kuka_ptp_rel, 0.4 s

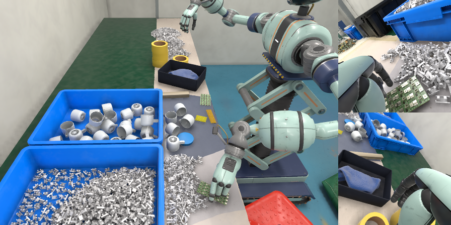R joints 60 67 -27 106 96 -90 -11, 487 -347 236, -1 0 -100, 70 71 0, 46, tips 15 16 124, 21 77 125, 4 77 126, -12 77 122. L joints 68 85 -84 104 36 -71 101, 492 598 15, 15 9 -98, -44 -89 -15, 42, tips 15 -7 118, 14 -86 119, 6 -44 74, -10 -40 66. Torso joints 260. Camera 658 1001 671, -3 -78 -62, -100 3 1

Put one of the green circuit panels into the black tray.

R: PTP_REL {A1 -0.12, A2 0.16, A3 0.10, A4 0.07, A5 0.12, A6 0.08, A7 -0.05}
R: GRIP(45.8)
L: PTP_REL {A1 -0.77, A2 -0.49, A3 -0.30, A4 -0.72, A5 -0.67, A6 0.78, A7 0.77}
L: GRIP(32.8)
L: SET_thumb({thumb_x 0.0, thumb_y -7.9, thumb_z -10.2})
L: SET_index({index_x 0.4, index_y 6.6, index_z -9.9})
